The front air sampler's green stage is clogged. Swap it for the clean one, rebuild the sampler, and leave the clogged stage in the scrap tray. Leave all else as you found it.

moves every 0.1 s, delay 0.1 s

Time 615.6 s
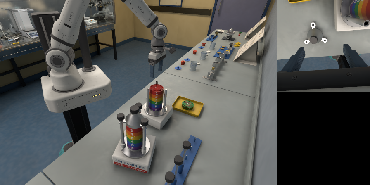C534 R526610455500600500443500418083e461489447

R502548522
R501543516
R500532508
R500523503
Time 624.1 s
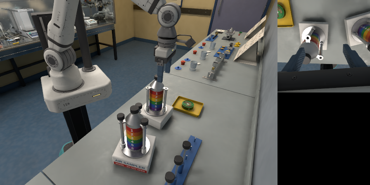C534 R528581390500600500455501411081e449484421

R513519437500495500500
R513519437499495500500
R514519437499495500500
R514519438499495500500
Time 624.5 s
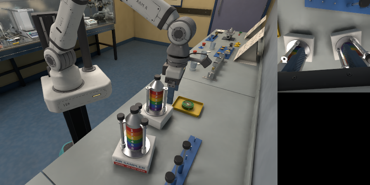C534 R534588365500600501461501408081e459493407

R513520438499496500500
R513522440499496500500
R511524448499496499500
R509524459500496499500
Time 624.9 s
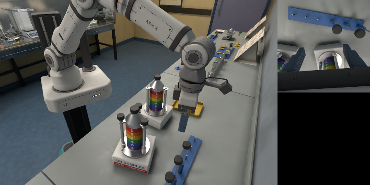C534 R538597341500600500467500406081e468507393

R505522477499496499500
R503518490
R501510499499499500500
hold
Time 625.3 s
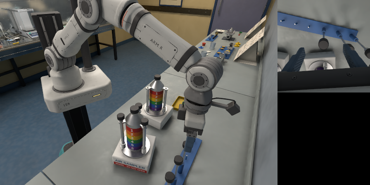C534 R540604335500600500470500404081e470513388

hold
R500505501500500500460
R500511501500500500460
R500515501500500500460
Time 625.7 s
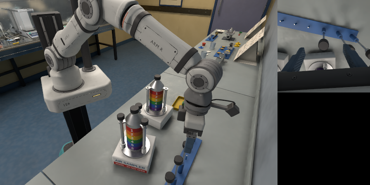C534 R540606335500600500470500404078e471514388

R500515500499500500460
R500513500499500500466
R500511500500500500500
hold
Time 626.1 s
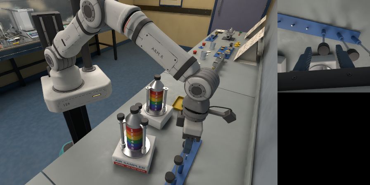C534 R540611335500600499470499404042e472516387

hold
hold
hold
hold
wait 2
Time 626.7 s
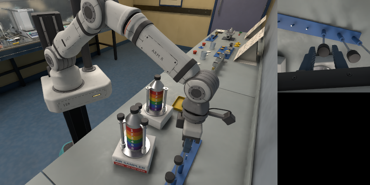C534 R540612335500600500470500404035e472516387

R500500500500500500487
hold
hold
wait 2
R500500501500500500495
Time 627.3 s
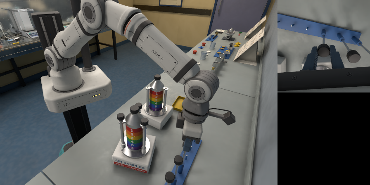C534 R540612335500600500470500404025e472516387

hold
hold
R500493500
R500482500
R500468500
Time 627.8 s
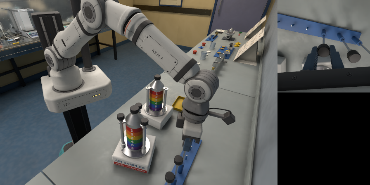C534 R540611335500600500470500404025e471515388

R500458501
R500451501500490500500
R500446501500474500500
R500444504500460500500
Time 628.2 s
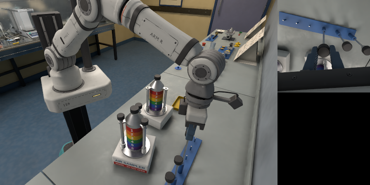C534 R540593335500600499479499402025e468509390

R499445509500453500500
R498450517500451501500
R497455526500450501500
R497462536500450500500
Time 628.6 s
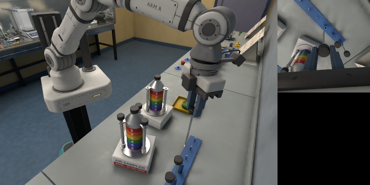C534 R539572340500600499543500410025e464502396

R496467544501450500500
R495472551501451500500
R495476556501451500500
R494478559500452500500
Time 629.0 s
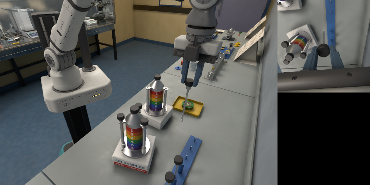C534 R538559358500600500591500458025e457492408

R493477561500455500500
R494478561500456500500
R494481560501454500500
R494486556501453500500
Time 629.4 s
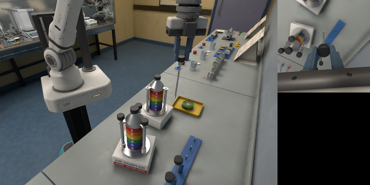C534 R536551383500600499598500521025e449484420

R495491551501453500500
R496498544501455500500
R496507539501458500500
R497513528500466500500
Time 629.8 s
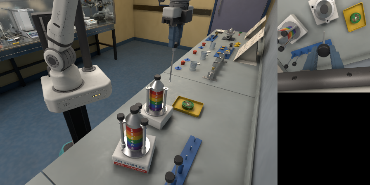C534 R534548403500600500565500576025e444480428

R498516515500477500500
R500512505500488500500
R500507500
hold
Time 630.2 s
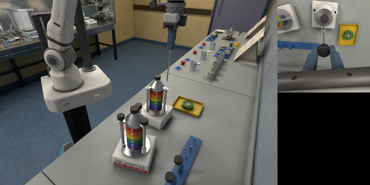C534 R534554409500600500541500591025e444480429

hold
hold
R500507499
R500514499
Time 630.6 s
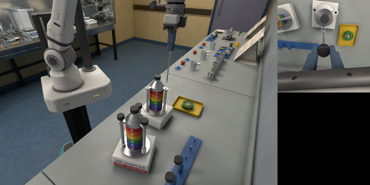C534 R533554409500600500541500591025e444480429

R500518499
R500516499
R500515500
R500514500
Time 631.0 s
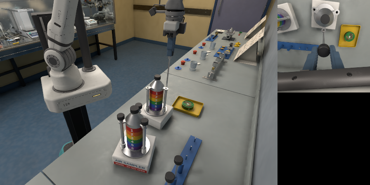C534 R533561408500600500541500591025e446481428

R500513500
R500511500
R499507500
hold
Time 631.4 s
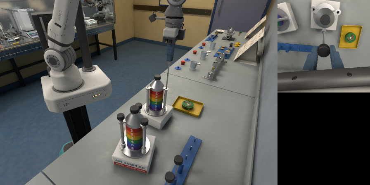C534 R534566408500600500541500591025e447481428

hold
R500499500
hold
R500506500
R500517500
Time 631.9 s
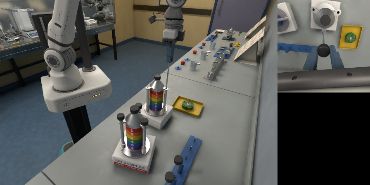C534 R533567408500600500541500591025e447481428

R500530501
R500538501
R500542501
R500542500
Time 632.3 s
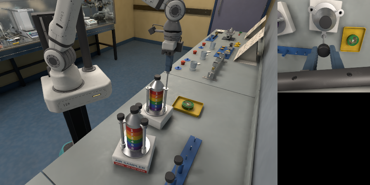C534 R534581409500600500541500591025e451483427

R499538500
R499530500
R500522500
R500515500
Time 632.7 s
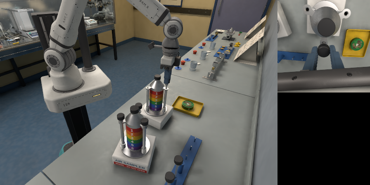C534 R534594409500600500541500591025e457487426

R500509500500502500500
R500503500500506500500
R500502500500520500500
R500502501500541500500
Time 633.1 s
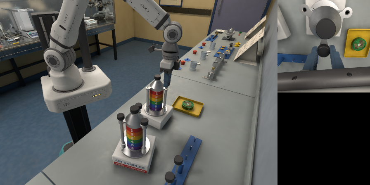C534 R534596408500600500551500586025e458487426

R500502501500557500500
R500502501500564500500
R500502501500565500500
R500502501500565500500
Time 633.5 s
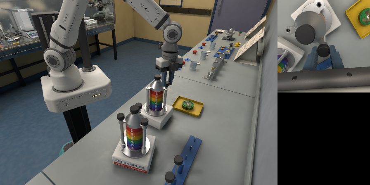C534 R534596408500600500598500520025e457487426

R500502501500564500500
R500502501501564500500
R500502501501565500500
R500502501500565500500
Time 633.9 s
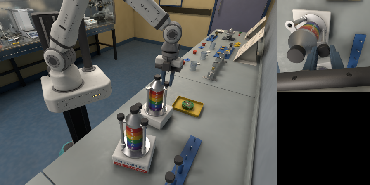C534 R533596408500600500577500437025e457487426

R500502501500565501500
R500502501500565500500
R500502501500565500500
R500502500501564500500
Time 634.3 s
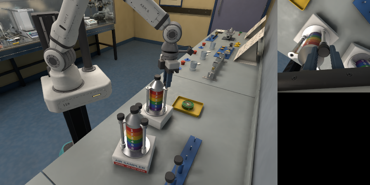C534 R533596408500600499499499400025e457487426

R500502500501564500500
R500502500501565500500
R500502500500565500500
R500502500500565501500
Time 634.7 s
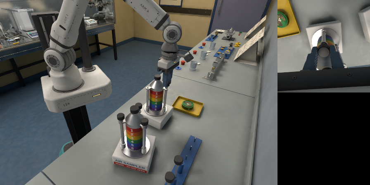C534 R533596409500600500421500438025e457487426

R500502500500565501500
R500502500500565500500
R500502500500564500500
R500502500500564500500
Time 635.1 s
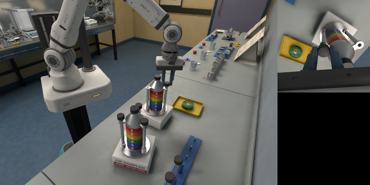C534 R534596409500600500403500522025e458487426

R500502500500565500500
R500502500500565500500
R500502500500565500500
R500502500500565500500
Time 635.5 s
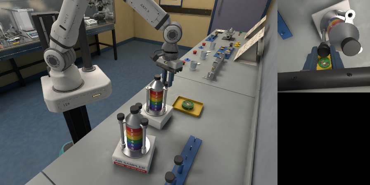C534 R534596408500600500457500590025e458487426

R500502500500551500500
R499502500500528500500
hold
hold
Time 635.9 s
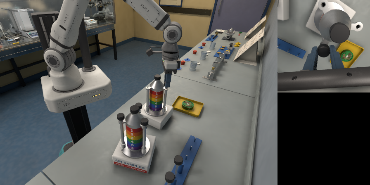C534 R534596408500600500502500600025e457487426

hold
R500500500
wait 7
R500500500500500500514
R500500500500500500505
hold
hold
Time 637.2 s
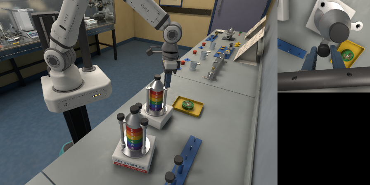C534 R534596408500600500502500600030e458487426

R500499500500494500500
R500495500500473500500
R499492500500450500500
R499491500500438500500
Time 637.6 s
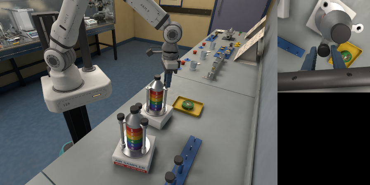C534 R534595408500600500478500598030e457487426

R499493500500436500500
R500496500500436500500
R500498500500436500500
R500499500500435500500
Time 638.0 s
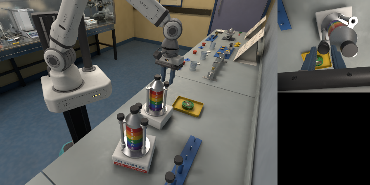C534 R533593408500600500410500544030e456486426

R500500500500435500500
R500500500500436500500
R500500500500436500500
R500500500500436500500
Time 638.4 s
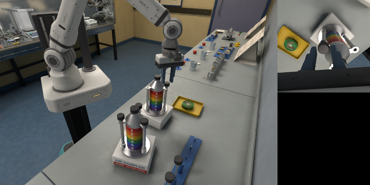C534 R533593408500600500409500457030e456486426

R500500500500436500500
R500500500500436500500
R500500500500435500500
R500500500500435500500
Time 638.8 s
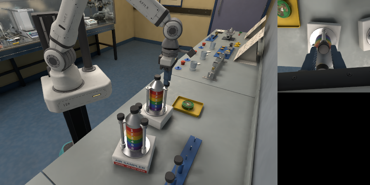C534 R534593408500600500477500403030e456486426

R500500500500436500500
R500500500500436500500
R500500500500436500500
R500500500500436500500
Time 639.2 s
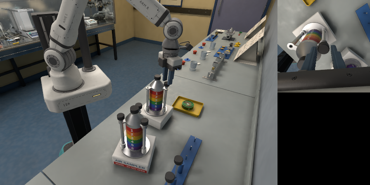C534 R534593408500600500562500421030e456486426

R500500501500436500500
R500500501500435499500
R500500500500435499500
R499503499500436500500
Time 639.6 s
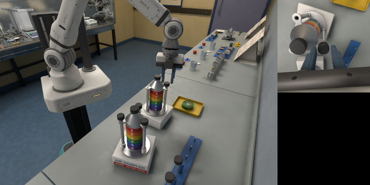C534 R534593409500600500600500500030e456486426

R500506500500436500500
R500508500500436500500
R500508500500441499500
R499505500500463499500
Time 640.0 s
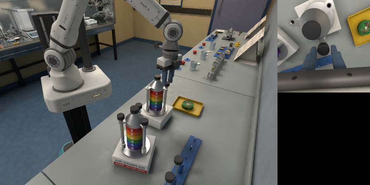C534 R534595408500600500563500578030e457487426

R500502500
R500500500500498500500
hold
R500500500500500500492
hold
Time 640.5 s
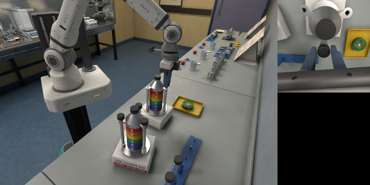C534 R534597408500600500544500590030e458487426

hold
R500499500
hold
R500499500500516500500
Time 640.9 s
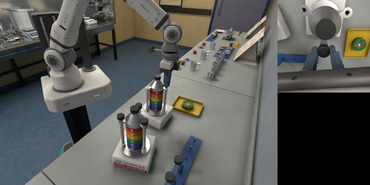C534 R534597408500600500544500590025e458487426

R500499500500540500495
R500499500500558500500
R500499500500563500500
R500499500500564500500
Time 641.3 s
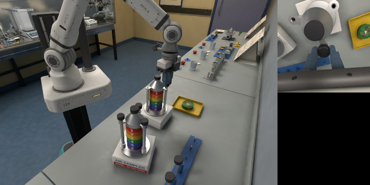C534 R534597408500600500586500551025e457487426

R500499500500564500500
R500499500500565501500
R500499500500565500500
R500499500500564500500
